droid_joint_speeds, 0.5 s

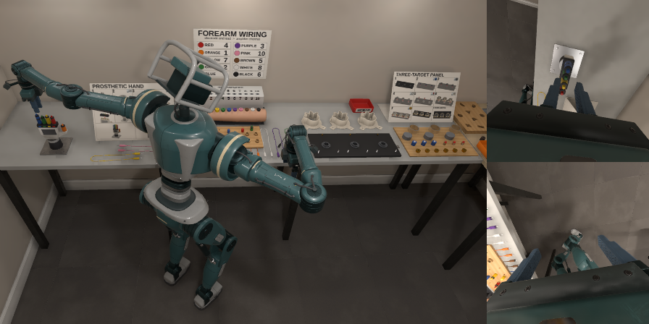R joints 109 91 -101 136 -85 96 -90, 290 -343 1022, 0 0 -100, -71 -70 0, 110. L joints 81 126 -81 33 -88 95 -142, -146 790 1047, 0 0 -100, 76 65 0, 28. Torso joints 424. Base. Camera -728 -755 2120, 60 38 -71, 59 -81 6

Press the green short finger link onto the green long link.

[-0.02, 0.00, -0.02, 0.00, -0.03, -0.02, 0.00, 0.00, 0.11, 0.43, 0.00, 1.26, 0.03, 0.03, 0.82, 0.74, 0.009, 0.000, 0.000, 0.000]
